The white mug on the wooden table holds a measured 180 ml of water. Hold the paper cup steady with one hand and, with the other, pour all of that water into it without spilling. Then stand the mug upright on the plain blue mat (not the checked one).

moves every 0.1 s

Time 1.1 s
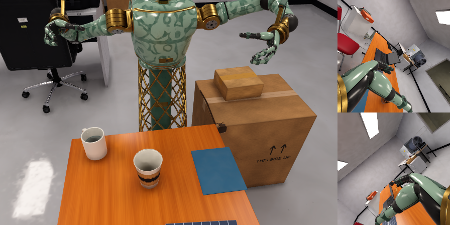C541 R428581429581499441441501419080t513490603i518589604m503590605e401619515 L558585417402502482482473595081t513510603i518411604m503411605e597578503

R500500501 L500500502
Rt500499500i500502500
Rt500493497i500508496m500505498
Rt500486492i500512493m500512493
Rt499483489i500517489m500514491
Rt500486489i500517487m500513490
Rt500491492m500510492
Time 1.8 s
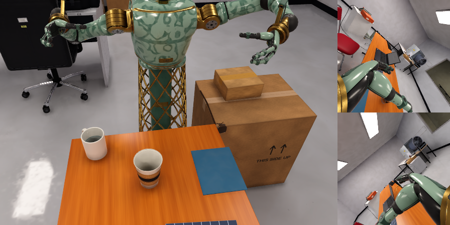C541 R428581429581500441441501419080t512475595i518601599m503601598e401619515 L558585418402502482482473595081t513510603i518411604m503411605e597578503

Rm500508494
hold
Rm500502498
R500502502 L500501501
R500506502e500506500 L500506501e500506499
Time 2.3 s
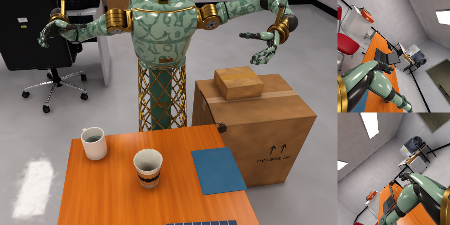C541 R428582430581500441441501419080t513469589i518610590m503611591e401620515 L558585417402502482482473595081t513510603i518411604m503411605e597578503

R500511501e499512499 L500512501e500512499
R500517501e499517499 L500517501e500517499
R500522501e500520501 L500522501e500520499
R500525501e501522502 L500525502e500523499
R500524501e501522501 L500524502e500523499
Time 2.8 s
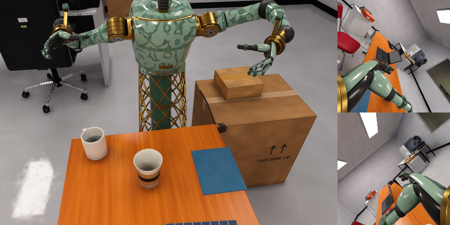C541 R427592429581499441441501419080t513469589i518610590m503610591e402629516 L558595417402502482482473595081t513510603i518411604m503411605e597588503

R500522502e500521500 L500521502e500521499
R500520502e499520499 L500520501e500520499
R500520501e499520499 L500520501e500520499
R500519501e499519499 L500519501e500519499
R500520501e499519499 L500519502e500519499
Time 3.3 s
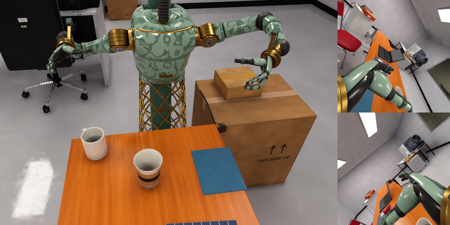C541 R428603430581499441441501419080t513469589i518610590m503610591e402641516 L558606417402502482482473595081t513510603i518411604m503411605e597599503

R500520501e499520499 L500520502e500520499
R500520501e499520499 L500520501e500520499
R500520501e499519500 L500520501e500520499
R500521501e500520500 L500520501e500520499
R500519502e500519499 L500519502e500519499
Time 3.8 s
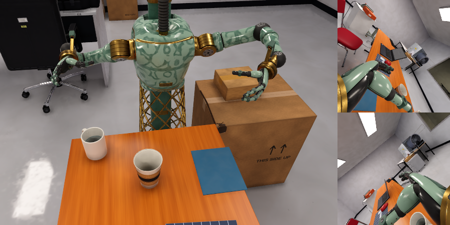C541 R428615429581499441441501419080t513469589i518610590m503610591e402652516 L558618417402502482482473595081t513510603i518411604m503411605e597611503

R500518502e499518499 L500518502e500518499
R500519501e499519499 L500519501e499519499
R500518501e498519498 L500518501e499519499
R500515501e497517496 L500515501e499518499
R500510501e498512497 L500510501e499512499
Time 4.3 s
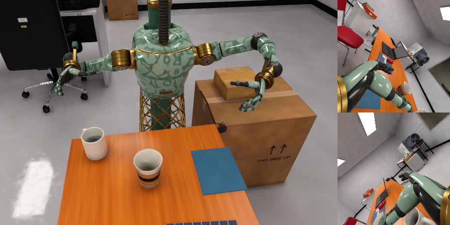C541 R428624430581500441441501419080t513469589i518610590m503610591e401662515 L558628417402502482482473595081t513510603i518411604m503411605e597621503

hold
hold
L500500502
hold
hold
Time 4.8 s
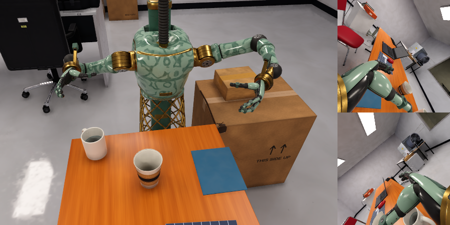C541 R428625430581499441441501419080t513469589i518610590m503610591e401663515 L558628417402502482482473595081t513510603i518411604m503411605e597622503

R499502500501500501500 L495504499498499501500
R499504500501501502500 L488508497496497501500
R499506499503502504500 L476513492492495501500
R499509498504502506500 L468516490490493500500
R499509497504502507500 L470516491492492499500
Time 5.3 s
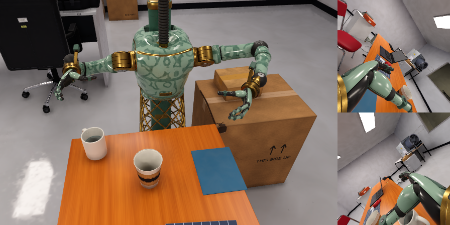C541 R427629428579508440439500421080t513469589i518610590m503610591e401662515 L547634413403499474474484595081t513510603i518411604m503410605e598627500

R499508497504502506500 L474513493495493497500
R499508498504502505500 L477511494496494497500
R499508499504502506500 L475511494496494496500
R498511498505502508500 L469513492497490493500
R497514496506502510500 L462513489498488491500
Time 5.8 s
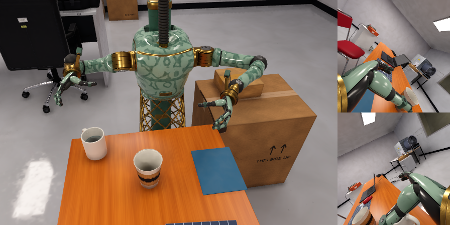C541 R426634426575523438436499423080t513469589i518610590m503610591e400660515 L531642408409507459459494591081t513510603i518411604m503410605e597640490

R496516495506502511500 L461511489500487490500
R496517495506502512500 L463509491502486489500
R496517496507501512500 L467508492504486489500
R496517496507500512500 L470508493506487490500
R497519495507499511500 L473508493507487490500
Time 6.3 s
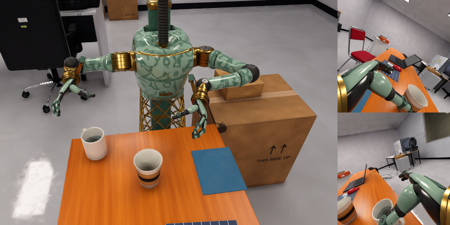C541 R423645423566547441436494424080t513469589i518610590m503610591e398656514 L513647401424527440437498578081t513510603i518411604m503410605e583638469

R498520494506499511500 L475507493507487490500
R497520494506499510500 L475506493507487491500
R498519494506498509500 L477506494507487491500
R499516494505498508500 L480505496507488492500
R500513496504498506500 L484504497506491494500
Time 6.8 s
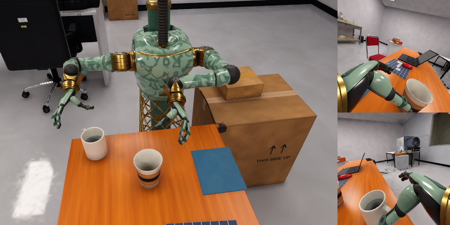C541 R421656419558563449440491421080t513469589i518610590m503610591e396653511 L500651397446547430421500561081t513510603i518411604m503410605e560632456

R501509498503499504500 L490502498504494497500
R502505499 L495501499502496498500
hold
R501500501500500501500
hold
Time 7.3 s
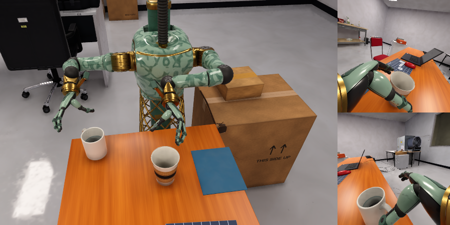C541 R422658419557566451441491420080t513469589i518610590m503610591e396652510 L498652396451550429418500557081t513510603i518411604m503410605e553630455

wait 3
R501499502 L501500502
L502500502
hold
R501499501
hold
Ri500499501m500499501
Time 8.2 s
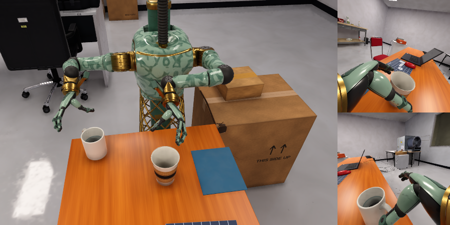C541 R422658419557566450440491420080t513469589i518610590m503610591e396652510 L499652396451550429418500557081t513510603i518411604m503410605e554631455

R502500501500499500500t500507506i500491507m500491507 L504499503
R503502499500499499500t500508507i500498501m500499501 L509500505500498500500
R506506496499499499500t500509506i500494503m500497501 L517504505500497500500
R509510492499498499500t500501501i500496504m500496504 L524511505500496500500e515509502
R512512490499498498500t500499499i500497503m500496504 L519522500500494500500e506515499
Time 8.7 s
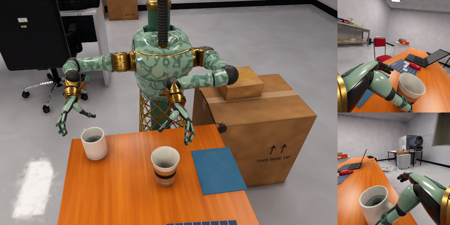C541 R425661416559564452443492419080t513476595i518603595m503605596e396651508 L506655398454550427415500553081t513510603i518411604m503410605e559632456

R513514488499498498500t500499500i500497503m500496504 L505532492500493500500e490520495
R513515488499498498500t500501501i500497502m500497502 L494536486500493500500
R513514490t500503502 L490535483500494500500
R512512493t500504502i500495502m500497501 L490529482500495500500
R511509494t501513506i500490504m500494502 L491522481
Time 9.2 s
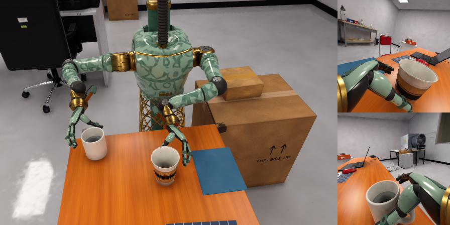C541 R431669410562563452444492418080t513479597i518598599m503600599e395650502 L503673388463550422410500543081t513510603i518411604m503410605e549642453

R509506495t500501500i500499500m500499500 L492516483500499501500
R507505497t500505502i500498501m500498501 L493511486
R505504498t500494497i500506497m500503499 L495506491499500500500
R503502499 L497503495
R502501500i500504498 L499502498
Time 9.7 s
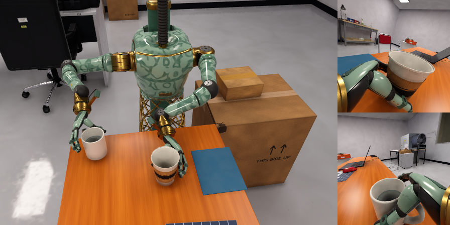C541 R434671408562563452444492418080t513480598i518598598m503599599e394649498 L500677382463550421409500542081t513510603i518411604m503410605e542646453

Rt500498499
hold
hold
Rt500503502i500497503m500496503 Lt500496501i500505501m500505500
Rt500511507i500490507m500489507 Lt500488501i500512501m500512500
Ri500488507m500488506 Lt500489501i500513501m500512500
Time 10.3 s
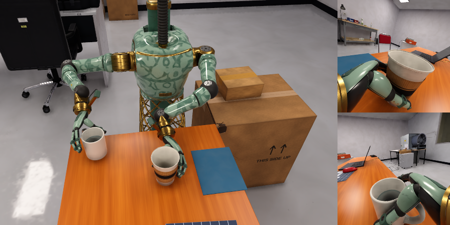C541 R434671408562563452444492418080t513484601i518595602m503594603e394649498 L500678381463550421410500543072t513503605i518420606m503418605e541646453

Rt500509504i500485505m500487503 Lt500487500i500511500m500512500
Rt500503501i500486503m500488501 Lt500499500i500499500m500499500
Rt500501500i500501499m500487500 Lt500498501i500499500m500497500
Rt500501500i500499500m500500501
Rt500505502i500499501m500502501 Lt500494500i500506500m500503500
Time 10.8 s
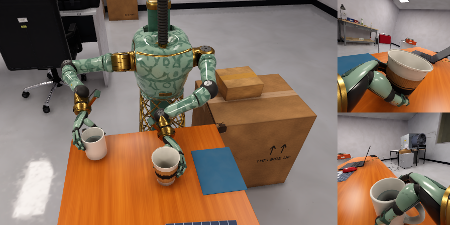C541 R434671408562563452444492418080t512489603i518585605m503581606e394649498 L500678381463550421410500543067t513500605i518421605m503420605e541646453

Rt500504501i500495501m500504500
Rt500504502i500495501m500500499
hold
Ri500498500m500499500 Lt501495501
Rt501504501
Rt501508503i500496501m500499501
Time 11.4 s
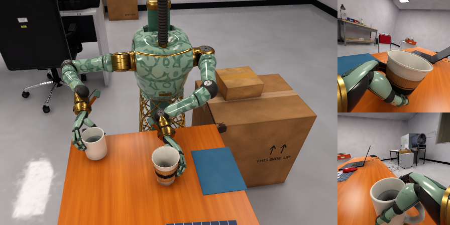C541 R434671408562563452444492418079t512489603i517582605m503582605e394649498 L500678382463550421410500543063t513499605i518423605m503423605e541646453

Rt501519504i500489502m500495500
Rt501530504i500481502m500491500
Rt501533503i500478501m500491500
hold
Rt501531502
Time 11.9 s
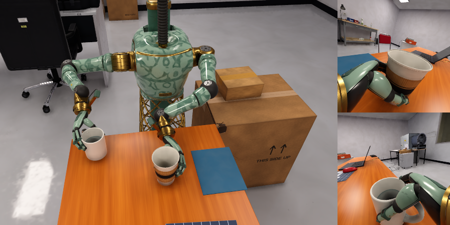C541 R434671408562563452444492418074t512494604i518581605m503579606e394649498 L500678382463550421410500543063t513498605i518423605m503423605e541646453

R501499501
R501496501
R501491501
R501483502
R501479502499499500500t504529502i499478501m500491500
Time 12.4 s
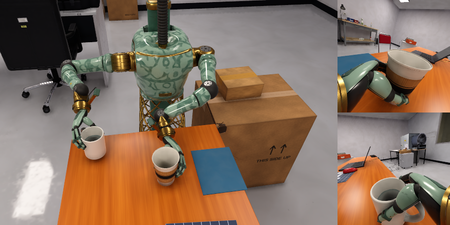C541 R434668408562563452444492418073t510494604i518581605m503580606e394649498 L500678381463550422410500543062t513498605i518423605m503424605e541646453

R501480502
R501486502
R501493502
hold
hold
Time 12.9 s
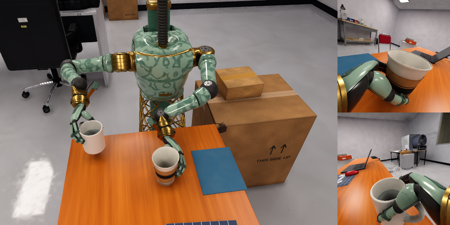C541 R434662408562562453445492417073t511494604i517581605m503579606e394648497 L500678381463550421410500543062t513498605i518423605m503424605e541646453

R504497499
R508495496500499500500t505529502
R514492492500497500500
R520490488500496500500
R528488483500495500500
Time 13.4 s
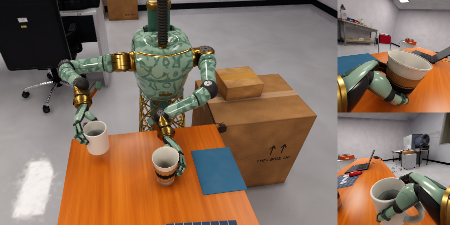C541 R439660404564562455448492415073t512494604i517581605m503579606e394644491 L500678381463550421410500543062t513498605i518424605m503424605e541646453

R533487480500495500500
R536487478500496500500
R538487478499496502500
R536487479499497507500
R532488481499498512500
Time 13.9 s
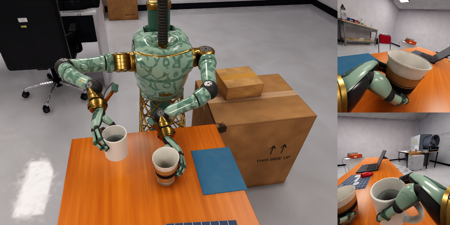C541 R458654392564566460455490411073t513494604i517581605m503579606e402632470 L500678381463550421409500543062t513498605i518424605m503424605e541646453

R528489484499498514500 L501499502
R524490487499499515500
R521490490499500515500
R519491491499500515500
R518492492499501515500t501529502
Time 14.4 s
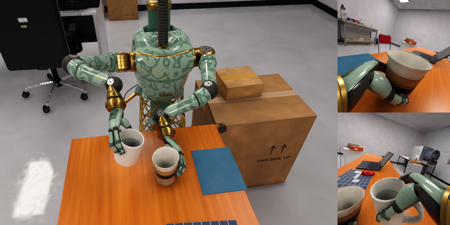C541 R471650384544580460461477411073t513494604i517581605m503579606e416621457 L500678381463550421410500543062t513498605i518424605m503424605e541646453

R518493492499501515500
R516494494500500513500
R514495495500500511500e523497488
R511495497499501510500
R508496498499501508500
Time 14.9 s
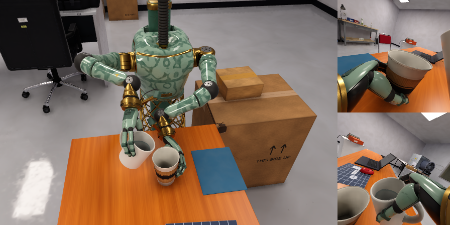C541 R478648380524588459466468411073t513494604i517581605m503579606e429616451 L500678381463550421410500543062t513498605i518424605m503424605e541646453

R505496499499500505500
R504498501500500503500
hold
hold
R500498501
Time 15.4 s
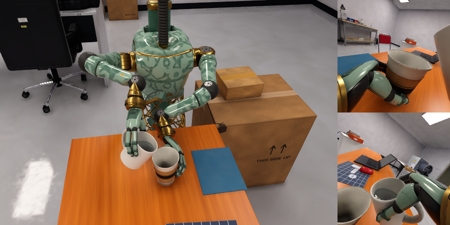C541 R480648379519589459468466412073t513494604i517581605m503579606e432615451 L500678381463550421410500543062t513498605i518424605m503424605e541646453

hold
hold
Rt500528502
hold
hold
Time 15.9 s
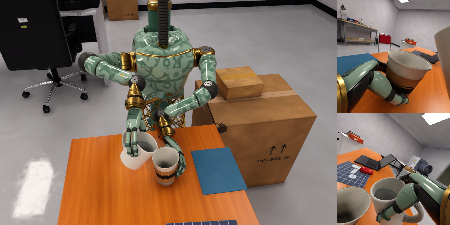C541 R480648379519589459468466412073t512494604i517580606m503579606e432615451 L500678381463550421410500543062t513498605i518424605m503424605e541646453

hold
hold
hold
hold
hold
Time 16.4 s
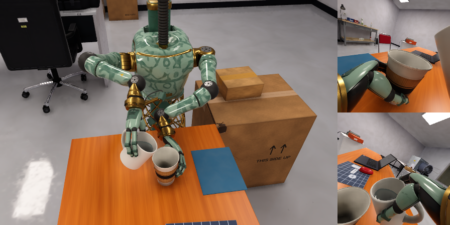C541 R480648379519589459468466412073t512494604i517580606m503578606e432615451 L500678381463550421410500543062t513498605i518424605m503424605e541646453

hold
R502498503500500506500
R504498502500500511500
R507497502500500516500
R508497502500500518500
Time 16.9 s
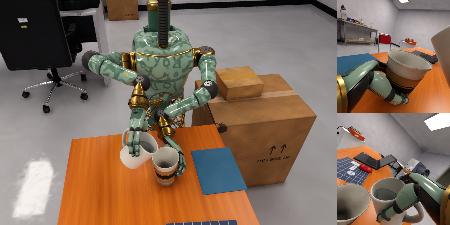C541 R480647379506591459473462412073t512493604i517580606m503578606e437613450 L500678381463550421410500543062t513498605i518424605m503424605e541646453

R506495502500500519500
R505494502499500520500
R505495502499500519500
R505495502500499518500
R505495502500499517500
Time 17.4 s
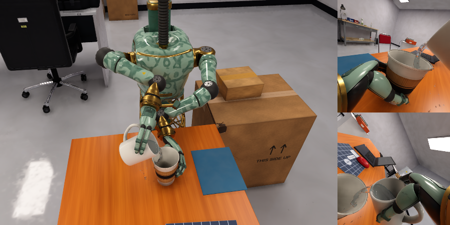C541 R482646379475587458488454412073t512493604i517580606m503578606e449610450 L500678381463550421410500543062t513498605i518424605m503424605e541646453

R505496502499499516500
R506496502499499515500e517506496
R506496502499499515500
R507497502499499515500
R507497502500499514500
